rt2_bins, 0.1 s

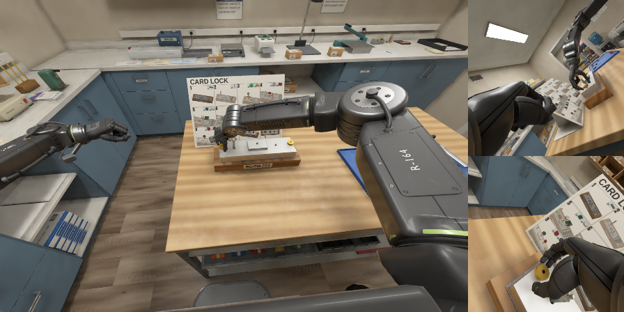R 600 1 96, -2 -1 -100, 92 39 -2, 34, tips 13 16 104, 20 62 106, 5 63 105, -9 34 55, -18 33 50. L 598 320 171, 29 -62 -73, -24 69 -68, 0, tips 29 -54 85, 17 -35 54, 4 -34 54, -8 -32 49, -19 -32 46. Base. Head -5 48. Camera 133 -6 554, 66 -6 -75, -9 -100 0

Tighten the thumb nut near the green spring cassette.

0 128 128 128 128 128 163 147 128 128 128 128 128 128 128 128 128 128 128 128 128 128 128 128 128 128 128 128 128 255 128 128 128 128 128 128 128 128 128 128 128 128 128 128 128 128 128 128 128 128
